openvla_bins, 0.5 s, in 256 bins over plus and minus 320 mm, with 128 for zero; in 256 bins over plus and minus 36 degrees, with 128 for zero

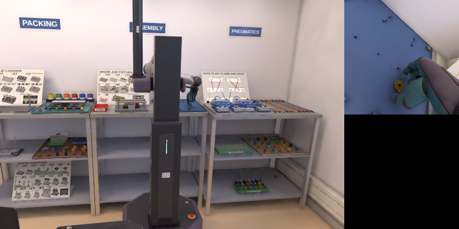R 137 -71 2065, -3 97 25, -19 -25 95, 26, tips 15 18 124, 15 75 125, 6 43 74, -10 40 66, -21 40 59. Base. Camera 472, 3 -97 -25

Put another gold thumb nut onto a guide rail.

128 128 128 128 128 128 45 128 131 128 128 126 128 128 128 128 128 128 128 128 128 128 128 128 128
